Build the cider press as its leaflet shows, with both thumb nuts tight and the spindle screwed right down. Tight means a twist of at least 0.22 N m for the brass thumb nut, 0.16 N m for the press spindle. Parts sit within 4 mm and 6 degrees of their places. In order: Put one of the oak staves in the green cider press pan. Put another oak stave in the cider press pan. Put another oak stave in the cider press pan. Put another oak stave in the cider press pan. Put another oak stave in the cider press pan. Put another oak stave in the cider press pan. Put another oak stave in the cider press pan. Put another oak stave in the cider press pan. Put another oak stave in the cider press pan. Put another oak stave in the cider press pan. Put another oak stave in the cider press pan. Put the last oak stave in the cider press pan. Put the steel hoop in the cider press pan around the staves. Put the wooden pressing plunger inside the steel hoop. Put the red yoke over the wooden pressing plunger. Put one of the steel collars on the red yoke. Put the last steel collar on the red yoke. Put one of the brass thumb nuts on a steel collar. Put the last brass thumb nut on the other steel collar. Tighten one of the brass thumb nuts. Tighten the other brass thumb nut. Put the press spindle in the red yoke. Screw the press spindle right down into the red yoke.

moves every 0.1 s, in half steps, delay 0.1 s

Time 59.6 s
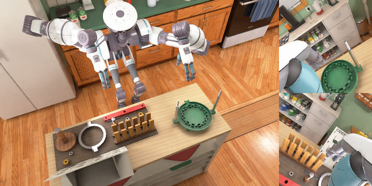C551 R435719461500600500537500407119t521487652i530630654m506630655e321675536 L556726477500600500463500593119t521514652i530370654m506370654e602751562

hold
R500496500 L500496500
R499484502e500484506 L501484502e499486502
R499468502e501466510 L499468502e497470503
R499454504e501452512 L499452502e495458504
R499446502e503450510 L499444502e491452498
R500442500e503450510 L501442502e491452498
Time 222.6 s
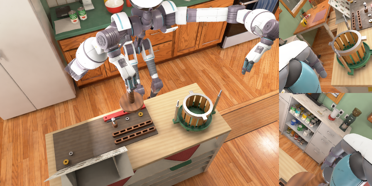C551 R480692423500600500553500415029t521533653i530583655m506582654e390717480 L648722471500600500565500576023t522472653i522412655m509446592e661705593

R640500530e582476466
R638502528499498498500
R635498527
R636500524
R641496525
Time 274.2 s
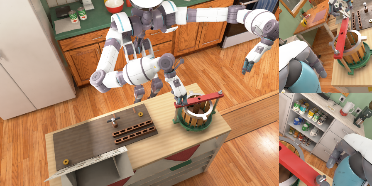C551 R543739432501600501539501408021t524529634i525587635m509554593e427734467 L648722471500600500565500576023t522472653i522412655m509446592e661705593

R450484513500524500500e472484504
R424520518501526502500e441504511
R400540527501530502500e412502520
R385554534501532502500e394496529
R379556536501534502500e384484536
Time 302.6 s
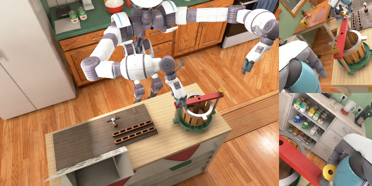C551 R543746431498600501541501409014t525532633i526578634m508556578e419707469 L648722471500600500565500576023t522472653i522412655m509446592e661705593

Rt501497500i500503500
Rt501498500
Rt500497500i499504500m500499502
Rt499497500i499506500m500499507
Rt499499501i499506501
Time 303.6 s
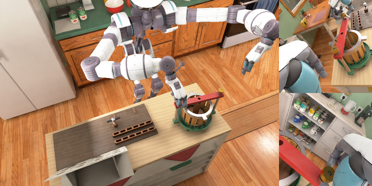C551 R543746431498600501541501409023t524528633i525588635m508555590e419707469 L648722471500600500565500576023t522472653i522412655m509446592e661705593

R500484500m500500501e504486501
R500468500e504476501
R501460498
R501468498
R501478498
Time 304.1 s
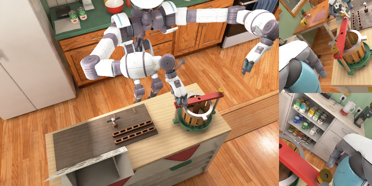C551 R543742431498600501541502409023t524528633i525588635m508555593e419704469 L648722471500600500565500576023t522472653i522412655m509446592e661706593

hold
hold
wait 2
Lt500502500i500498500m500500501
Lt499510502i501490502m499501512
Lt499525502i505473502m498485539
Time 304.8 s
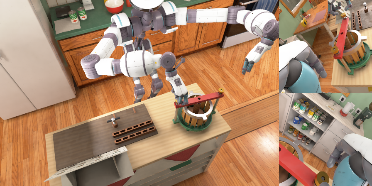C551 R544739431498600501541501409023t524528633i525588635m508555593e420703470 L648722471500600500565500576023t522472653i522412655m509446593e661706593

Lt500531501i505466500m497455557
Lt501531497i508474498m501432547
Lt501520496i508484497
Li506493498m503469504
Lm501483500
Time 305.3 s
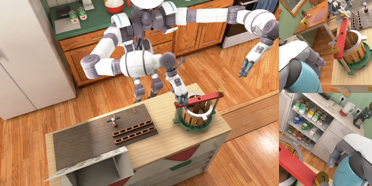C551 R544739431498600501541501409023t524528633i525588635m508555593e420703470 L648722471500600500565500576108t522510653i531376656m508386655e661706593

hold
hold
Rt500497506i500505508m500500507
Rt500485516i501519517m499507529
Rt500474519i505533518m498536553
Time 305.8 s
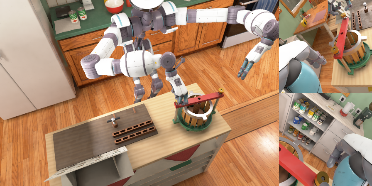C551 R544739431498600501541501409024t524528634i525589637m508554594e420703470 L648722471500600500565500576119t522514652i534372654m509370655e661706593

Rt501466513i506532510m496564552
Rt499473504i507521502m498562532
Rt497485499i505508499m503539509
Rt497493498i503503499m504520500
Rt498497499
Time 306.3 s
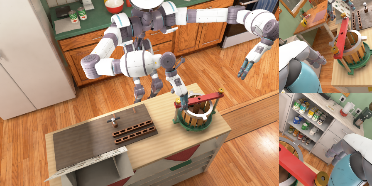C551 R544739431498600501541501409115t524489653i532628654m505620655e420703470 L648722471500600500565500576119t522514652i534372654m509370655e661706593

Rt499501500i500501500m502500500 Lt500498501i500499500m500501500
R500500500500492500500t499508501i500498500m501492500 L489502491500488500500t500490501i500503500m500504499
R502498499500478500500t500512501i500494500m500488500 L470506477500468500500t500487501i500507500m500507499
R506496500500458500500t500512501i500491500m500489500 L452508464500448500500t500486501i500510500m500510500
R510492499501440498500t500511500i500490500m500489500 L438508454500432500500t500489500i500510500m500511500e498478509
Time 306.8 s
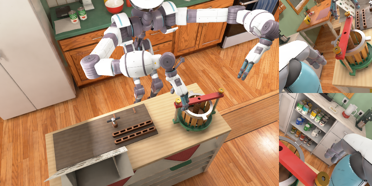C551 R544739431498600501547502412108t521494653i533624655m509621654e419704470 L646722469500600500558500582110t522505653i534376655m509373654e661706593

R514490498501430498500t500505500i500490500m500495500 L432510447499424498500t500494500i500510500m500511500e494474493
R513492494501426498500t500505500i500496500m500496500 L430512446498420499500t500496500i500505500m500505500e489470478
R513494494501432498500i500496500 L430514446498422499500i500504500m500505500e483466463
R513496494501442496500t500504500i500501500 L430512446498422499500t500496500i500501500m500501500
R510510499501460498500t500501500 L430518448498422499500t500499500
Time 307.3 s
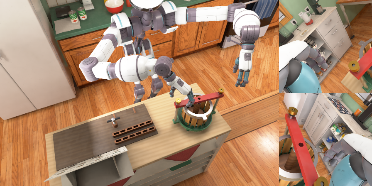C551 R547737431498600500587501451087t522505653i533612655m509611654e417709469 L630725457499600501498499600087t522495653i534388655m509386654e659699590

R504526499501480498500i500501500 L433522449498420499500m500501500
R500536500i500498500 L444534458499420498500i500501500m500503500e454464415
R498522501500500500500 L460550472499420498500t500501500
L477558486499434496500
R502498501 L491562498501460496500
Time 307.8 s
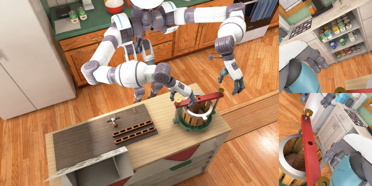C551 R548742431499600500595501468084t522506653i533611655m509610654e418715469 L616732447499600500435499576084t522493653i534390655m509389654e649691571

L499552502501484498500
L503530503
L500508500
L498500501500500500500
hold
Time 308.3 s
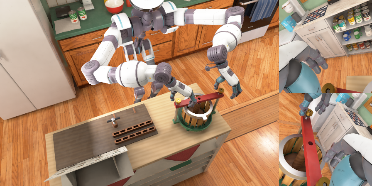C551 R549742431499600500595501468084t522506653i533611655m509610654e418715469 L615742447500600500422500563084t522494653i534390655m509390654e647694566

R500500500
R510500499e508496498 L509500495
R521502500e516492497 L519500492e498494501
R530502504 L529500493
R535498506 L534498496
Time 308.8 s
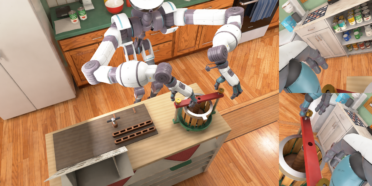C551 R550742431499600500595501468084t522506653i533611655m509610654e419714468 L616742446500600500422500563084t522494653i534390655m509390654e647694566

R537502506t500502500 L538504495t499498500
R542500500t500506500 L540502486t499495500
R542502486t500509501 L533504471t500492501
R533502470t497511501 L522506460500498500500t503490501
R514504456t494511501 L500508456t507490501
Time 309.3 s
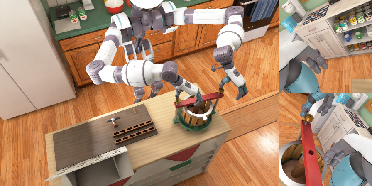C551 R558741432499600500595501467091t526499653i533611655m509610654e427714467 L624741444500600500422500563090t516500652i534390655m509390654e648695567

R492506452t492508500e504498501 L477506457t510490501
R470506461t490503499 L460506470t512495501
R458502477499498498500t491498499 L449504488t513502501
R453504497t493493499 L451506512t511509501
R458500514t498488500 L463502530t506515501
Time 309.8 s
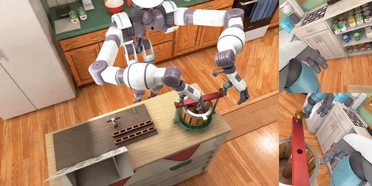C551 R558742423499600500595501467072t519518653i533611655m509610654e428713467 L621742436499600500422499563069t523479653i534390655m509390654e644694560

R474498533t501488500 L485498540t500514500
R493498542t503491500 L506496540t496507500
R511500538t505494500 L524500531t494502499
R524502531t507498500 L533502520t493499499e514500527
R534502515t508502501e524490495 L538504503t493496500e510500520
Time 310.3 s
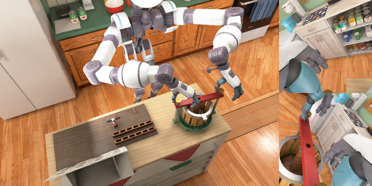C551 R552742430500600499595500468090t514501652i533611655m509610654e421715468 L617742444500600499422501562088t527498653i534390655m509390654e647694565

R539502499t507505501 L539502491t493493500e505502509
R538496480t504507501 L534498475t496491500e496500493
R530504468t500510501 L522504462t501489501e487500477
R512504457t496511501 L500504456t505490501
R493502454t494509500 L479500458t508492501
